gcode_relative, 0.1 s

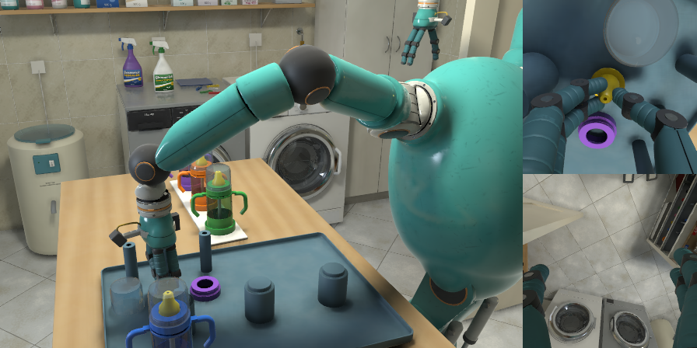R 336 -283 338, 0 0 -100, 0 100 0, 126, tips 0 -75 146, 12 74 147, -12 74 147. L 139 743 47, -1 0 -100, 99 -11 -1, 4, tips 0 10 145, 12 -11 146, -12 -13 147. Base. Camera -595 1083 580, 73 -57 -37, -62 -79 0

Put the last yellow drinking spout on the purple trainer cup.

T2 G91 G1 X8.8 Y-3.7 Z17.5 A0.0 B0.0 C1.3 S0.0
